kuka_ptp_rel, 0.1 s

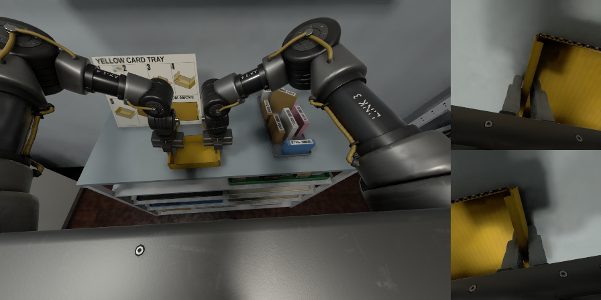R joints 97 -5 -119 92 -60 6 6, 467 8 17, 1 0 -100, 2 -100 0, 9. L joints 100 19 -124 111 -67 -2 0, 461 209 25, 1 16 -99, 2 -99 -16, 14. Torso joints 739. Base. Head -3 58. Camera 115 -4 581, 53 -3 -85, -5 -100 0

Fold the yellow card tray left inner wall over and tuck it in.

R: GRIP(0.2)
L: PTP_REL {A1 0.01, A2 -0.92, A3 -0.21, A4 -0.36, A5 -0.76, A6 0.27, A7 0.53}
L: GRIP(9.9)
